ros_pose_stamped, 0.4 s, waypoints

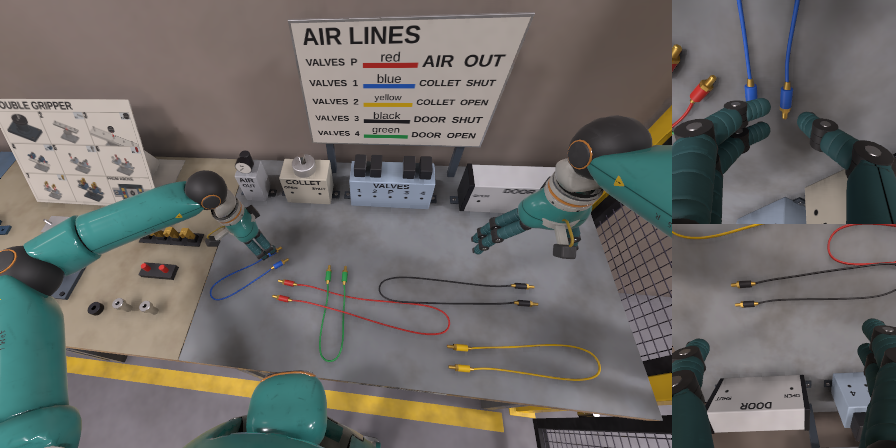R 447 -353 210, 0 0 -100, 0 100 0, 126, tips 0 -75 146, 12 74 147, -12 74 147. L 487 174 59, 6 -17 -98, 78 62 -6, 23, tips 0 20 146, 12 -19 147, -12 -19 147. Base. Camera 149 -104 732, 51 14 -85, 13 -99 -8
right_pose: {position: {x: 0.4468, y: -0.3529, z: 0.2098}, orientation: {x: -0.001, y: 1.000, z: 0.000, w: 0.002}}
right_gripper: {position: 0.1261}
right_thumb: {thumb_x: 0.0000, thumb_y: -0.0749, thumb_z: 0.1456}
right_index: {index_x: 0.0115, index_y: 0.0736, index_z: 0.1467}
right_middle: {middle_x: -0.0115, middle_y: 0.0736, middle_z: 0.1467}
left_pose: {position: {x: 0.4874, y: 0.1735, z: 0.0593}, orientation: {x: 0.431, y: 0.898, z: -0.064, w: 0.066}}
left_gripper: {position: 0.0227}
left_thumb: {thumb_x: 0.0000, thumb_y: 0.0203, thumb_z: 0.1457}
left_index: {index_x: 0.0115, index_y: -0.0194, index_z: 0.1466}
left_middle: {middle_x: -0.0115, middle_y: -0.0195, middle_z: 0.1466}
base: {forward: 0.0000, left: 0.0000, turn_left: 0.000}

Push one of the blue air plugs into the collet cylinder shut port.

left_pose: {position: {x: 0.4865, y: 0.1743, z: 0.0566}, orientation: {x: 0.430, y: 0.898, z: -0.065, w: 0.066}}
left_gripper: {position: 0.0230}
left_thumb: {thumb_x: 0.0000, thumb_y: 0.0209, thumb_z: 0.1456}
left_index: {index_x: 0.0115, index_y: -0.0198, index_z: 0.1467}
left_middle: {middle_x: -0.0115, middle_y: -0.0198, middle_z: 0.1467}
